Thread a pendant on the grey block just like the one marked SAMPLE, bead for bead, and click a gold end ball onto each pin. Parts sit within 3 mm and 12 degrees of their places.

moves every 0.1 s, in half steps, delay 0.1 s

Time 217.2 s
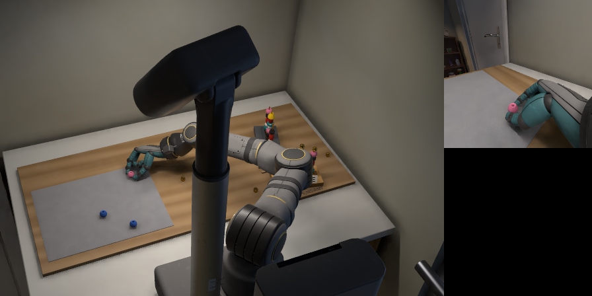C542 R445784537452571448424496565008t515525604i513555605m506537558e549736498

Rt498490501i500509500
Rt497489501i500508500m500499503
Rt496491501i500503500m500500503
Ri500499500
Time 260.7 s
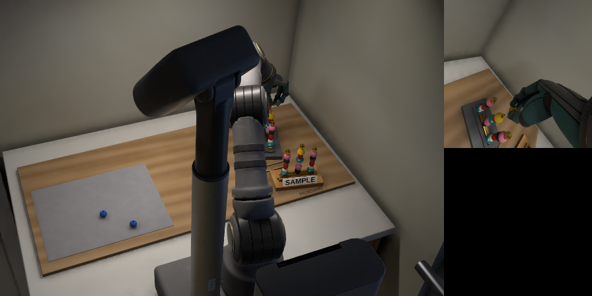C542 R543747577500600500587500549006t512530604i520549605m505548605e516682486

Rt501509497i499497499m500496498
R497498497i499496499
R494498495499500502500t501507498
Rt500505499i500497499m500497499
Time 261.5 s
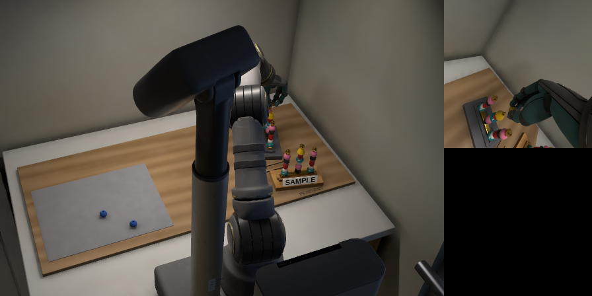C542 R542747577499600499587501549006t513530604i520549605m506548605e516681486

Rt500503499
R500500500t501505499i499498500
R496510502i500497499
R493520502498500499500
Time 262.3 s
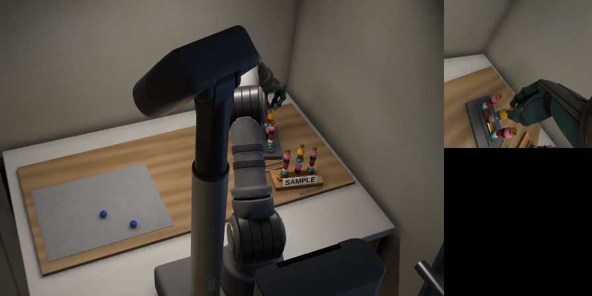C542 R542751577500600499587501549006t513530604i520549605m505548605e515683487

R507510498t500503499
R504510498t500506498i499497499m500498499
R501510498t500509497i499496499m500496499
R499512502t501509497
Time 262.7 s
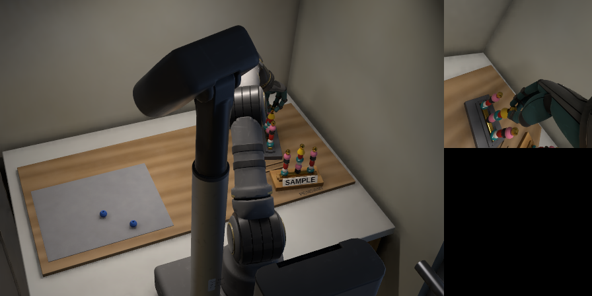C542 R542753577500600499587501549006t512530604i520549605m505548605e515683487

R499512502t501509497i499495498
R499512502m500496498
Rt501508498i499496498
Rt501507498
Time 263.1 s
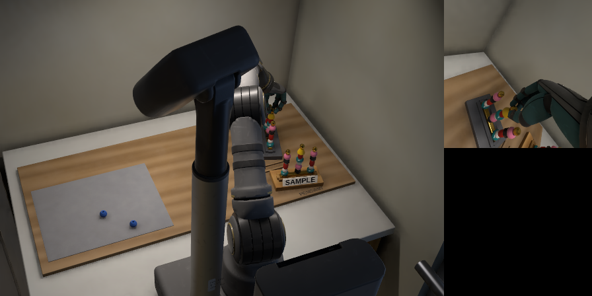C542 R542754577500600499587501549005t513531604i520548605m505548605e515683487

R501502498t501508498
R501498498t501509497i499496499
R502496501t501510497
R502494501
Rt501509497
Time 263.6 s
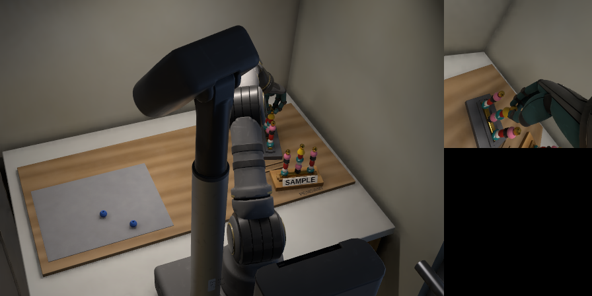C542 R542754577500600499587501549005t513531604i520549605m505548605e515683487

hold
Rt500507498
Rm500497499
Rt500506498
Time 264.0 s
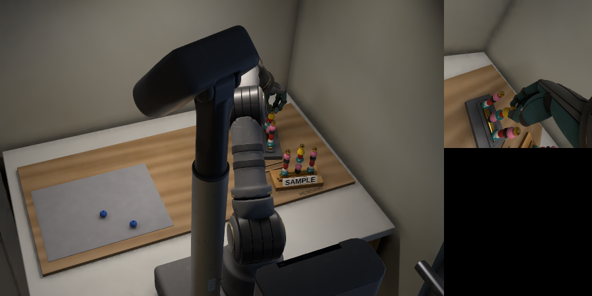C542 R542753577500600499587501549005t513531604i520549605m505548605e515683487

Ri499496499
Rt500505498
R500496500i500497499m500497499
R500494500
R500492500m500498499
Ri499497499m500497499
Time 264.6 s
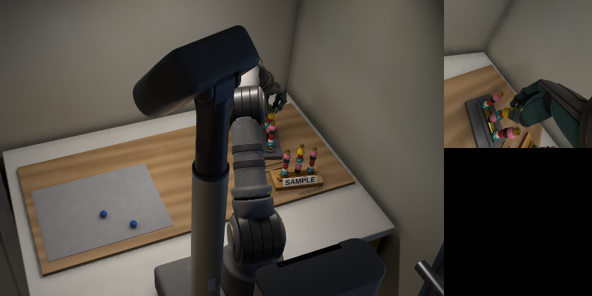C542 R542753577500600499587501549006t512530604i520549605m505548605e515683487

Rt501507499
Rt501507498i499496498
hold
Rt500505498i499497499
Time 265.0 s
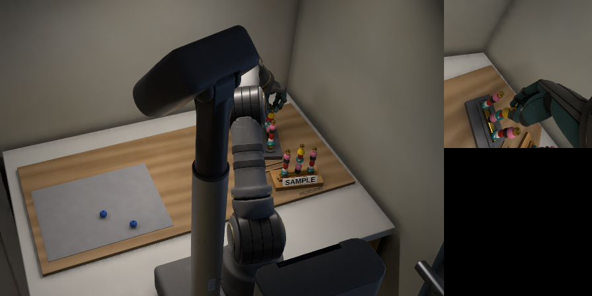C542 R542752577500600499587501549005t513530604i520549604m505548606e515683487

R500500500t500504499m500498499
R500502500t500505499
R500506500m500497499
R500506500
R500506500t501505498i500497499m500498499
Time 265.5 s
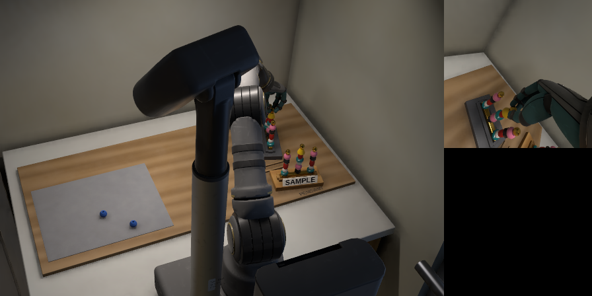C542 R542753577500600499587501549006t512530604i519549605m505548606e515683487

Rt500503499i500498499
Rt500502499i500499500m500499499
Rt500503499
Rt500505498i499498499m500498499
Rt501506498i499497499m500497499
Ri499496499
Ri500497499
R500498500t500502500i500499500m500499500
Rt500499500i500501500m500501500
R500496500t500499500i500502500m500502500
R501494498t500498500i500502500m500503500
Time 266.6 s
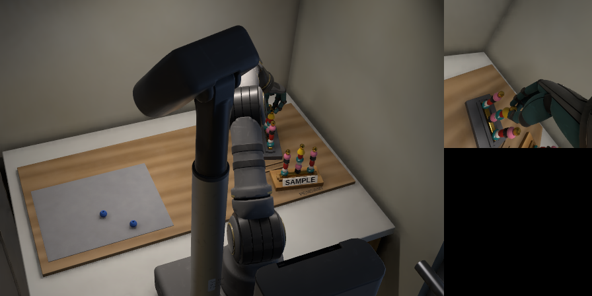C542 R542753577500600499587501549008t512529604i520550605m505549606e515683487

R501480496t500497500i500503500m500503500
R499464489t500494500i500506500m500507500
R497446466t500489500i500511500m500512500
R496434439t500484500i500516500m500516500
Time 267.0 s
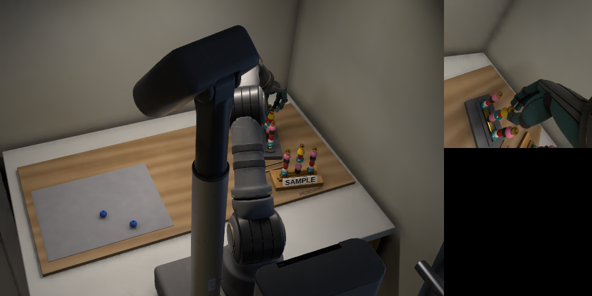C542 R542750576500600499587501549017t512525604i520555605m505555605e515681485

R494430411t500485500i500514500m500514500
R492432394
R492436386
R490442387
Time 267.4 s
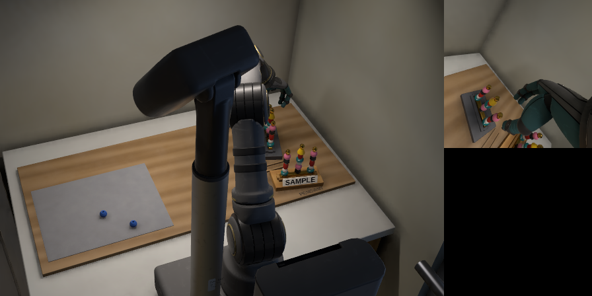C542 R541740563500600500587501549048t512509604i520570605m505570606e515670471

R493452403
R494464424
R497478453
hold
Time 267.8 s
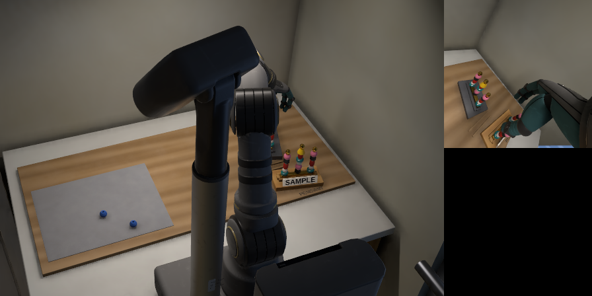C542 R540733549500600500587501549049t512508604i520570605m505571606e518664458

R499496492
hold
hold
hold
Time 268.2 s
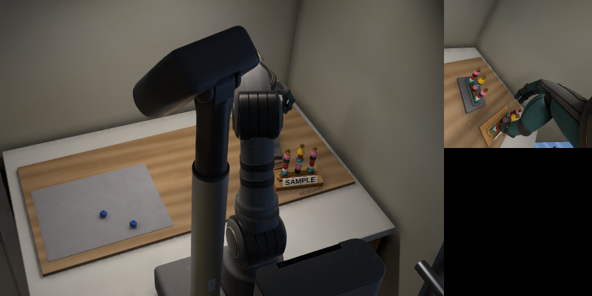C542 R540732547500600499587501549049t512508604i520570605m505571606e519663457

hold
hold
hold
hold
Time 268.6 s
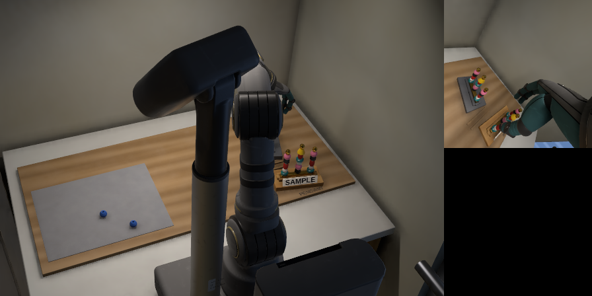C542 R540732547500600499587501549049t512508604i520570605m505571606e519663457

hold
hold
hold
hold
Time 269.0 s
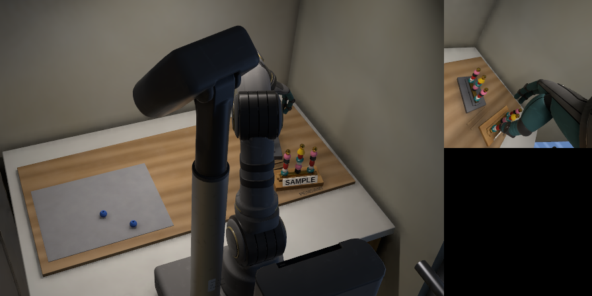C542 R540732547500600499587501549049t512508604i520570605m505571606e519663457

done
